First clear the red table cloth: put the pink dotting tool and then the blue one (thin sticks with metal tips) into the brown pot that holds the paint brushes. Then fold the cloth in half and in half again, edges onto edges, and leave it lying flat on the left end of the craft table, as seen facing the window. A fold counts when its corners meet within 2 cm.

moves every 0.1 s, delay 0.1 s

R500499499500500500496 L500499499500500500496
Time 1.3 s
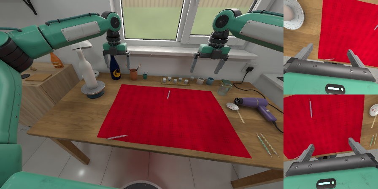C542 R581567366500600500599500487110e630527288 L466569385501600500599499487110e396528324

R506501497500497500500 L501504493499503501500
R514503495500493500491 L502511485499507501493
R524505492500488500500 L503517477498512502500
R531507490500484500493 L504522470497515503493
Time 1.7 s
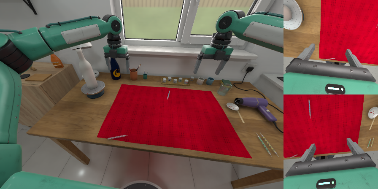C542 R585568365500600500600500495100e632528287 L467573380499600499598501480099e395529324

R535509489500482500500 L506526467496517504500
R536509489500482500494e517510483 L506527467495518504493e499508502
R534508490500482500500e515508483 L505526468496517503500
R535508490500482500493e514509484 L504526466496517503493
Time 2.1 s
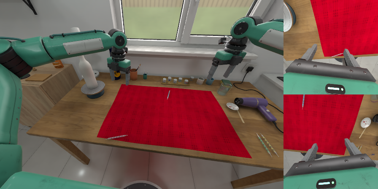C542 R601573361500600500598500522087e640533279 L469585367492600494589504455085e392533324

R535509489500482500500 L504526466496517504500
R535508489500482499494 L504526467496517504493
R535508490500482499500 L505526467495518504500
R535509490500482500493 L504527467495518503493
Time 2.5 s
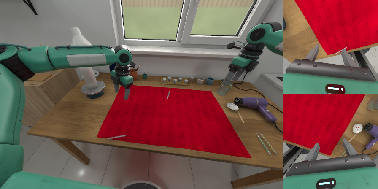C542 R619577356500600500586500551074e648539269 L472599350483598491571506430071e393538326

R534509490500482500500 L504526468496517503500
R534508490500482500494e508506486 L504526468496517504493e510507507
R534508489500482500500 L505525468496517504500
R534508489501482499493 L505526468496517503493
